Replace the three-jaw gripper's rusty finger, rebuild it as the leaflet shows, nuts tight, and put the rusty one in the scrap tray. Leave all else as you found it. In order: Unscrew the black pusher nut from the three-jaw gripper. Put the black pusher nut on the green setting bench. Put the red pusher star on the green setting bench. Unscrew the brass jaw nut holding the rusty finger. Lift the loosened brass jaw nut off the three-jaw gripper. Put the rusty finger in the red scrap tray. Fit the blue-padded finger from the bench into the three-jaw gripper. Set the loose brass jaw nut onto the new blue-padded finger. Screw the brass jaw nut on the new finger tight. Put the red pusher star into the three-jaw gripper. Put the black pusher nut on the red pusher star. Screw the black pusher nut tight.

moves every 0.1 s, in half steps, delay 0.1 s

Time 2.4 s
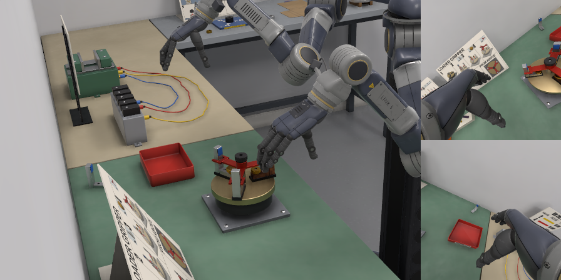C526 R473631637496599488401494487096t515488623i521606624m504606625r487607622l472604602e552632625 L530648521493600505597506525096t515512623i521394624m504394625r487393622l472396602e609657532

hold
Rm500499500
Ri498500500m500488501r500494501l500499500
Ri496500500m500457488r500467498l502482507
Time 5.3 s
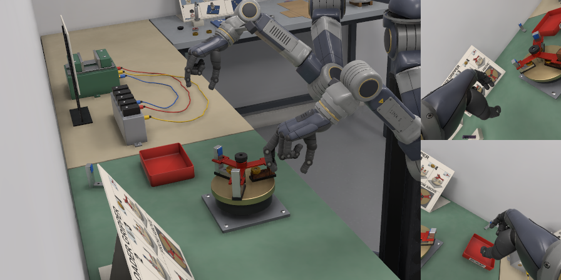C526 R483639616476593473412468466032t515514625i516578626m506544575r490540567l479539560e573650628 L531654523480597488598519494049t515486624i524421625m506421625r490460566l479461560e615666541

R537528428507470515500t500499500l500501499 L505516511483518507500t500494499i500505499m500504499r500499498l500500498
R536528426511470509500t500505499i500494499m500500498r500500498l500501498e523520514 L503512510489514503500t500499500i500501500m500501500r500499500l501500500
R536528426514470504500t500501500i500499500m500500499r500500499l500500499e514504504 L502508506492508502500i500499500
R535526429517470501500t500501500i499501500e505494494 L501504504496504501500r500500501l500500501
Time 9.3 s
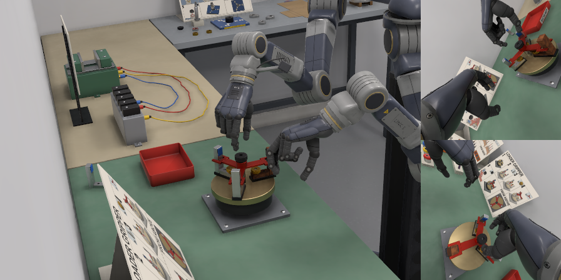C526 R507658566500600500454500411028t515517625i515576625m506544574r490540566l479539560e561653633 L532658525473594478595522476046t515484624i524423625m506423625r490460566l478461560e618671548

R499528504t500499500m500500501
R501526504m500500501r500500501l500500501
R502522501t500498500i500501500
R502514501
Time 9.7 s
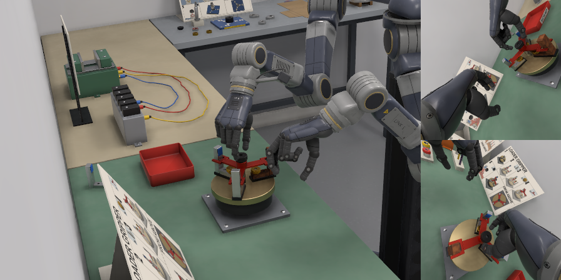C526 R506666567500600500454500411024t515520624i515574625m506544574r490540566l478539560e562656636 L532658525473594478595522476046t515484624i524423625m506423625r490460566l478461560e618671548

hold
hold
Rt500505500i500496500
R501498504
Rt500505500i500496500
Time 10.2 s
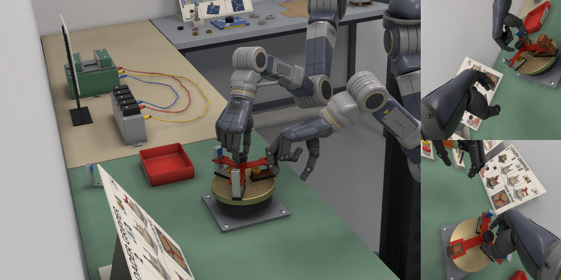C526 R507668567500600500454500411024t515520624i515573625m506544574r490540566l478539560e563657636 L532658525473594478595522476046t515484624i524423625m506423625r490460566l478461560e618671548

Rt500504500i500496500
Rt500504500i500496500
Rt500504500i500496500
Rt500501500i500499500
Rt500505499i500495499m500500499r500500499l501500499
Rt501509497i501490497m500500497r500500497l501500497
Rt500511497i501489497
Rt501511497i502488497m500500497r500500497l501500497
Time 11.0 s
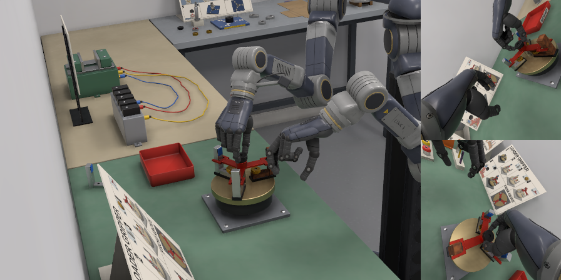C526 R506668567500600500454500411014t515527624i515568625m506544572r490540564l479539558e563657636 L532658525473594478595522476046t515484624i524423625m506423625r490460566l478461560e618671548

Rm500500497r500500497l501500497
Rm500500497r500500497
Rm500500497r500500497l500500498
Rm500500497r500500497l500500498
hold
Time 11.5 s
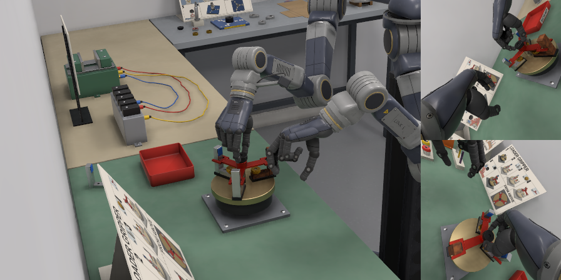C526 R506668567500600500454500411014t515527624i516567625m506544569r490540561l480539555e563657636 L532658525473594478595522476046t515484624i524423625m506423625r490460566l478461560e618671548

Rm500500497r500501498l500501498
hold
hold
Rm500501498r499501499l500501499
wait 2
Rt501506499i501494499m500499502r500499502l500499501
Rt500496500i500504500m500499503l500499502
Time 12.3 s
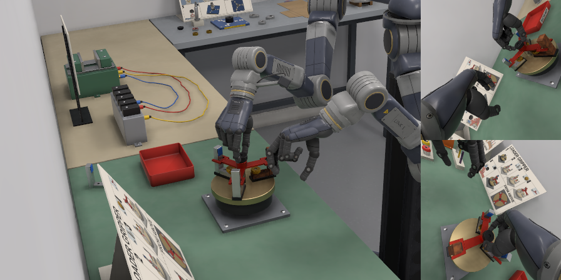C526 R506668567500600500454500411014t515527624i516567625m506545563r490541557l478541552e563657636 L532658525473594478595522476046t515484624i524423625m506423625r490460566l478461560e618671548

Rt500495500i500505500m500499504r501499503l501499503
Ri499504500m500500503r500500503
Rt502498500m500500503l501500502
Ri498500500r500500502
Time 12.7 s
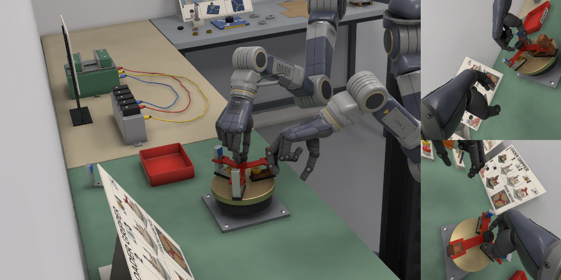C526 R507668567500600500454500411021t516522624i515572625m506544568r490540561l479540555e563657636 L532658525473594478595522476046t515484624i524423625m506423625r490460566l478461560e618671548

Rt502501500i499499500l500500501
Rt500506499i500494499m500500501r500500501l500500501
Rt500513498i502487498r500500501
Rt500516497i502484497m500500501r500500501
Rt497513497i502486497m500500501l500500501
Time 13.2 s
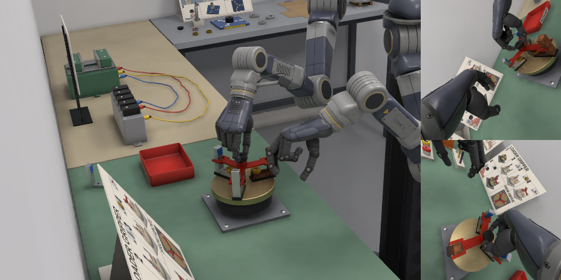C526 R506668567500600500454500411015t517526624i515568625m506543569r490540562l479540556e563657636 L532658525473594478595522476046t515484624i524423625m506423625r490460566l478461560e618671548

Rt497513497i503486497r500500501
Rt496513497i504486496m500501501
Rt495514497i505486496
Rt495516497i505485496
Rt496517497i505485496m500500501
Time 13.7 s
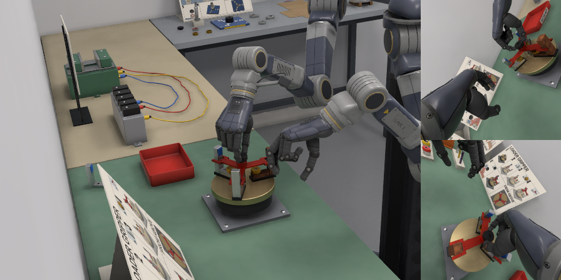C526 R507667567500600500454500411013t514527624i517567625m506544570r491540564l479540557e563657636 L532658525473594478595522476046t515484624i524423625m506423625r490460566l478461560e618671548

Rt498518497i504484496
Rt500518497i502484496
Rt502518497i499485496
Rt496503500i503499500
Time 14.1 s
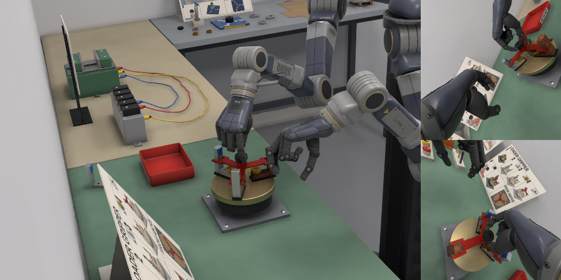C526 R507667567500600500454500411008t504530624i528563625m506544571r491540564l479540557e563657636 L532658525473594478595522476046t515484624i524423625m506423625r490460566l478461560e618671548

Rt495500500i504502500
Rt496498500i504504500
Rt501496500i499506500
Rt510492500i491509500
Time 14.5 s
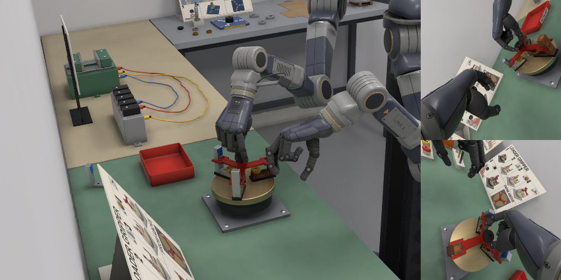C526 R507668567500600500454500411006t498532624i533561625m506544571r491540564l479540557e563657636 L532658525473594478595522476046t515484624i524423625m506423625r490460566l478461560e618671548

Rt517491500i484509500
Rt517494500i484506500
Rt511500499i490498500
Rt505509498i497490499
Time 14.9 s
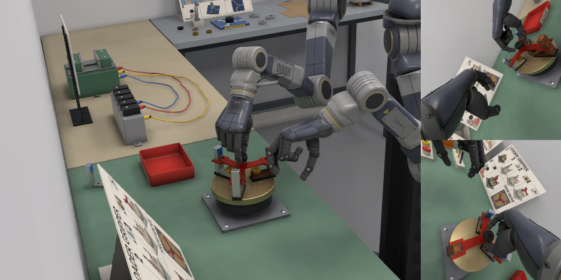C526 R506668567500600500454500411018t510524624i522571625m506544571r491540564l479540557e563657636 L532658525473594478595522476046t515484624i524423625m506423625r490460566l478461560e618671548

Rt502515497i501485497r500500501
Rt498514497i502485497
Rt497513497
Rt496513497i503486497
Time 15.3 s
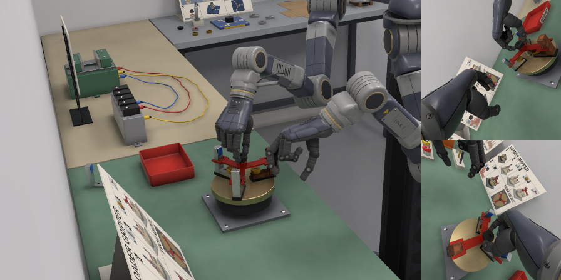C526 R507668567500600500454500411014t516527624i515567625m506544571r491540564l479540557e563657636 L532658525473594478595522476046t515484624i524423625m506423625r490460566l478461560e618671548

Rt496514497i505486496
Rt495515497i505485496
Rt496517497i505485496
Rt497518497i503484496
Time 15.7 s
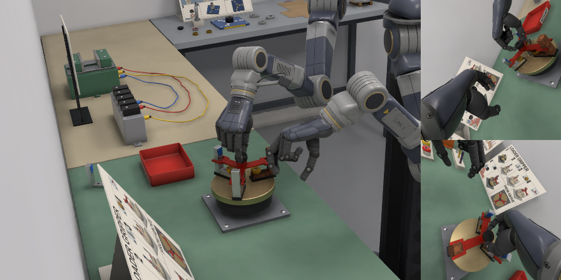C526 R507667567500600500454500411013t510528624i521566625m506544571r491540564l479540557e563657636 L532658525473594478595522476046t515484624i524423625m506423625r490460566l478461560e618671548

Rt499518497i502484496
Rt501518498i500484496
Rt496504500i504497500
Rt496501500i504501500
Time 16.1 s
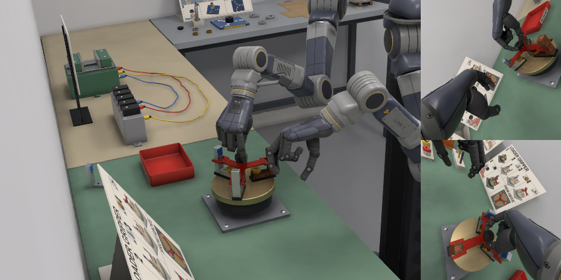C526 R507667567500600500454500411006t502532624i529561625m506544571r491540564l479540557e563657636 L532658525473594478595522476046t515484624i524423625m506423625r490460566l478461560e618671548

Rt495499500i504503500
Rt499498500i501505500
Rt506494500i494508500
Rt515492500i487509500
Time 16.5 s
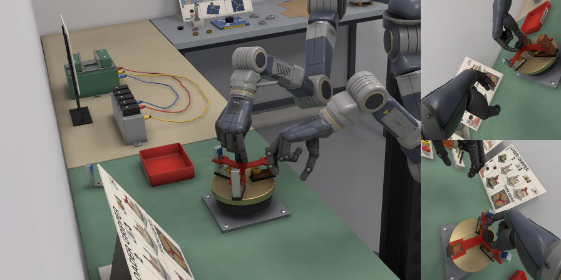C526 R506668567500600500454500411008t497531624i533564625m506544571r491540564l479540557e563657636 L532658525473594478595522476046t515484624i524423625m506423625r490460566l478461560e618671548

Rt518492500i483507500
Rt513497499i487501500
Rt507505498i494494499
Rt502513497i500486497
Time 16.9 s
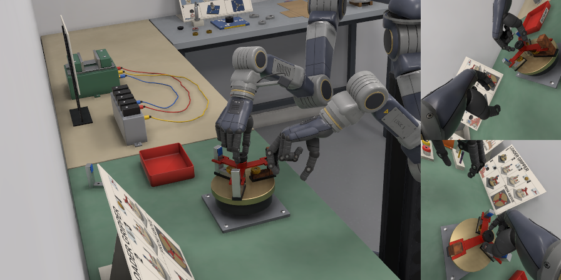C526 R507668567500600500454500411019t516524624i515571625m506544571r491540564l479540557e563657636 L532658525473594478595522476046t515484624i524423625m506423625r490460566l478461560e618671548

Rt501515497i502484497
Rt497513497
Rt497513497i503486497
Rt496514497i504486496
Rt496515497i506486496
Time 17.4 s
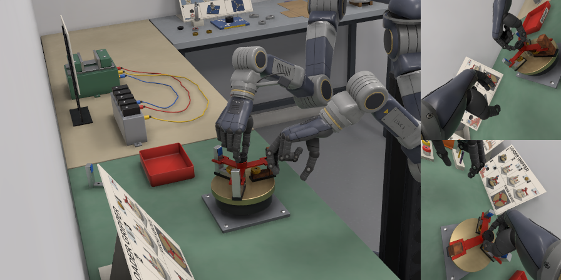C526 R507668567500600500454500411014t515527624i515567625m507544571r491540564l479540557e563657636 L532658525473594478595522476046t515484624i524423625m506423625r490460566l478461560e618671548

Rt496516497i506485496
Rt497517497i505485496
Rt498518497i502484496
Rt500518498i500484496
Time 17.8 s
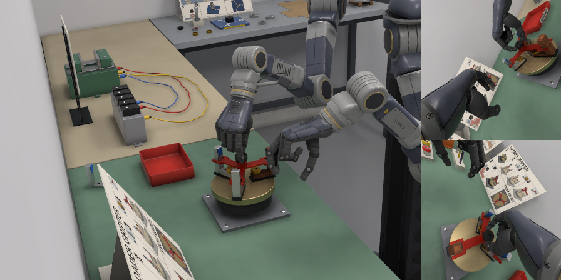C526 R507667567500600500454500411011t507529624i525565625m506544571r491540564l479540557e563657636 L532658525473594478595522476046t515484624i524423625m506423625r490460566l478461560e618671548

Rt502518498i498485496
Rt496503500i504499500
Rt496499500i505503500
Rt497498500i504504500
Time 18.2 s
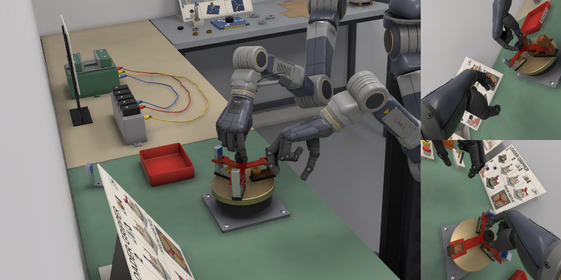C526 R507667567500600500454500411004t499533624i530560625m506544571r491540564l479540557e563657636 L532658525472594478595522476046t515484624i524423625m506423625r490460566l478461560e618671548

Rt503495500i498507500
Rt511492500i489509500
Rt517491500i483508500
Rt516495499i485503500
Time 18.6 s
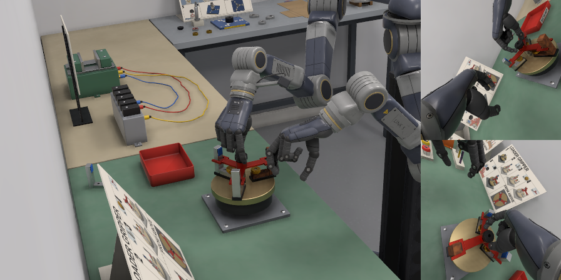C526 R506668567500600500454500411012t502528625i529568625m506544571r491540564l479540557e563657636 L532658525473594478595522476046t515484624i524423625m506423625r490460566l478461560e618671548

Rt510502499i492497499
Rt504510498i498489498
Rt501515497i501485497
Rt498514497i502486497
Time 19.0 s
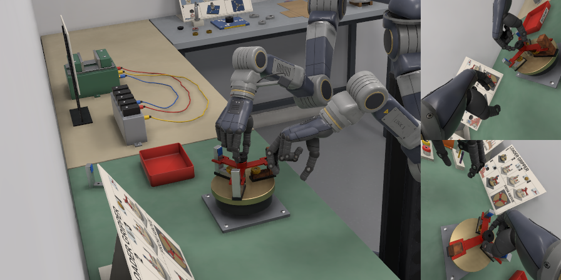C526 R506668567500600500454500411015t517526624i515569625m506544571r491540564l479540557e563657636 L532658525473594478595522476046t515484624i524423625m506423625r490460566l478461560e618671548

Rt497513497
Rt497513497i504486497
Rt496514497i505486497
Rt495515497i505485496
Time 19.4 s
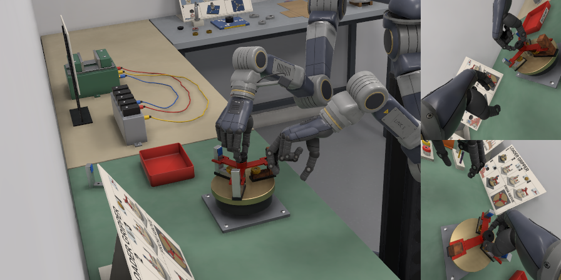C526 R507668567500600500454500411014t514527624i517567625m506544571r491540564l479540557e563657636 L532658525473594478595522476046t515484624i524423625m506423625r490460566l478461560e618671548

Rt496517497i505485496
Rt497518497i503484496
Rt499519497i502484496
Ri499485496
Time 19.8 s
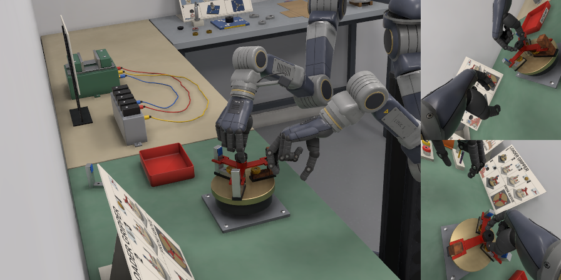C526 R507667567500600500454500411009t504530624i527563625m506544571r491540564l479540557e563657636 L532658525473594478595522476046t515484624i524423625m506423625r490460566l478461560e618671548

Rt496504500i503498500
Rt495501500i504502500
Rt495499500i504503500
Rt500497500i501505500
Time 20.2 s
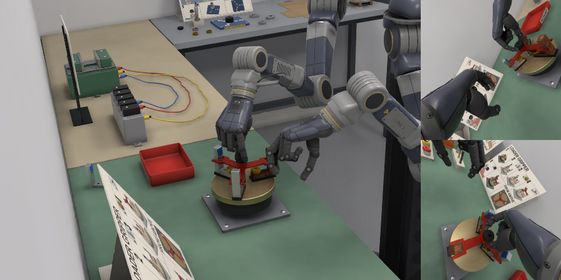C526 R507668567500600500454500411006t498532624i532561625m506544571r491540564l479540557e563657636 L532658525473594478595522476046t515484624i524423625m506423625r490460566l478461560e618671548

Rt508492500i493508500
Rt516491500i485509500
Rt518493500i483506500
Rt513499499i489500500
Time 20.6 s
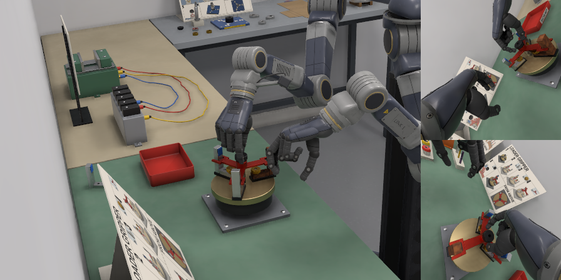C526 R506668567500600500454500411018t508525625i523571625m506544571r491540564l479540557e563657636 L532658525473594478595522476046t515484624i524423625m506423625r490460566l478461560e618671548

Rt506507498i496492499
Rt502514497i501486497
Rt500515497i501485497
Rt497513497i502486497
Rt496513497i503486497
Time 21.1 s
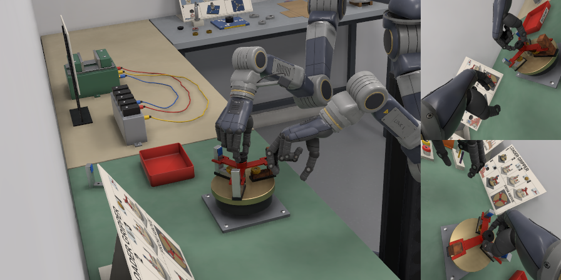C526 R506668567500600500454500411014t517527624i515568625m506544571r491540564l479540557e563657636 L532658525473594478595522476046t515484624i524423625m506423625r490460566l478461560e618671548

Rt496514497i505486496
Rt495515497i505485496
Rt496516497i505485496
Rt497518497i504484496
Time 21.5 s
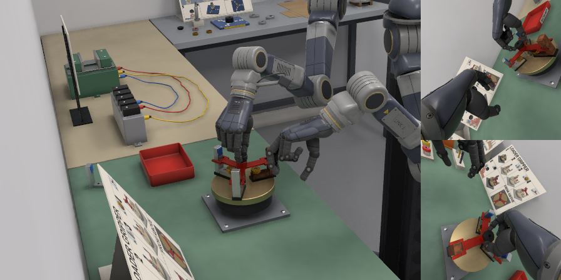C526 R507667567500600500454500411013t512527624i520567625m506544571r491540564l479540557e563657636 L532658525473594478595522476046t515484624i524423625m506423625r490460566l478461560e618671548

Rt498518497i502484496
Rt500518498i500484496
Rt503518498
Rt496502500i504500500
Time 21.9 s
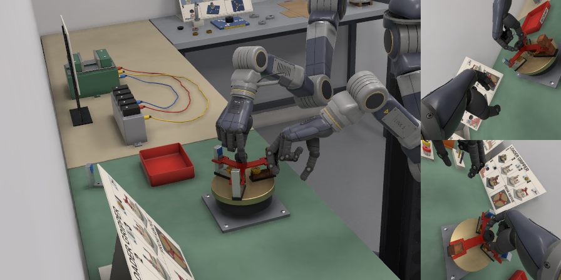C526 R507667567500600500454500411006t502531624i528561625m506544571r491540564l479540557e563657636 L532658525473594478595522476046t515484624i524423625m506423625r490460566l478461560e618671548

Rt495499500i505503500
Rt497497499i503505500
Rt504494499i496508500
Rt513491500i488509500
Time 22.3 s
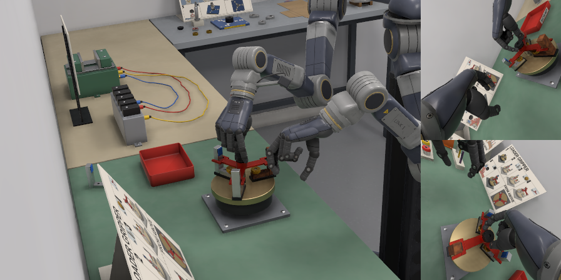C526 R506668567500600500454500411007t497531624i533563625m506544571r491540564l479540557e563657636 L532658525473594478595522476046t515484624i524423625m506423625r490460566l478461560e618671548

Rt518492500i483507500
Rt515496500i486502500
Rt508504499i493495499
Rt503512498i499488498
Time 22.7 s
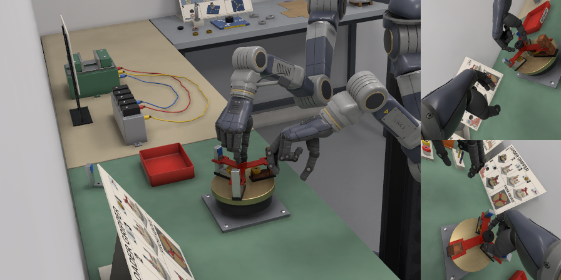C526 R507668567500600500454500411020t514523624i517572625m506544571r491540564l479540557e563657636 L532658525473594478595522476046t515484624i524423625m506423625r490460566l478461560e618671548

Rt501516497i502485497
Rt497513497i502486497
Rt497513497i503486497
Rt496513497i504486497
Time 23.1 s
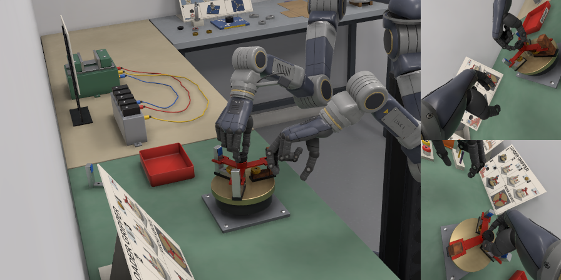C526 R507668567500600500454500411013t516527624i515568625m507544571r491540564l479540557e563657636 L532658525473594478595522476046t515484624i524423625m506423625r490460566l478461560e618671548

Rt496514497i505486496
Rt496516497i505485496
Rt497517497i505485496
Rt497518497i503484496
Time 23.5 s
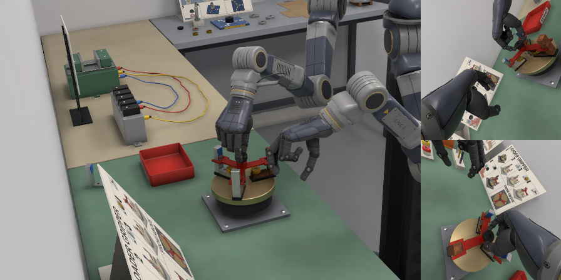C526 R507667567500600500454500411013t510527624i521566625m506544571r491540564l479540557e563657636 L532658525473594478595522476046t515484624i524423625m506423625r490460566l478461560e618671548

Rt499518497i501484496
Rt502518497i499485496
Rt497503500i504498500
Rt496500500i505502500
